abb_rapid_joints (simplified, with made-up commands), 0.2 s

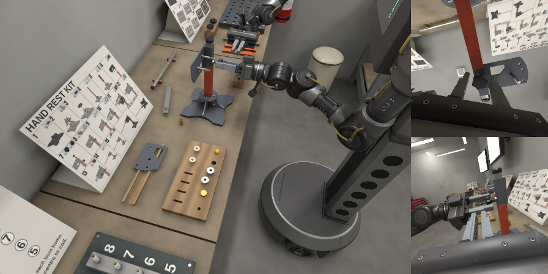R joints 60 32 -100 82 11 39 -118, 538 -11 225, 1 100 0, 100 -1 0, 10. L joints -2 -8 -30 106 30 -12 139, 567 86 224, 100 -1 0, 1 91 42, 44. Torso joints 875. Base. Camera 364 856 771, 20 -61 -77, -95 -33 1
T_ROB_R: MoveAbsJ [60.0,31.7,-99.8,81.5,11.5,39.3,-117.7], v10, fine, tool0;
T_ROB_R: g_MoveTo 9.7;
T_ROB_L: MoveAbsJ [-2.4,-7.7,-30.3,106.3,30.3,-11.8,139.4], v10, fine, tool0;
T_ROB_L: g_MoveTo 44.4;
Set_torso [875.2];
Set_base [0.0,0.0,0.0];

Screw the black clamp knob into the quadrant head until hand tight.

T_ROB_R: g_MoveTo 9.8;
T_ROB_L: MoveAbsJ [-2.3,-7.7,-30.2,106.2,30.3,-11.9,139.4], v10, fine, tool0;
T_ROB_L: g_MoveTo 41.4;
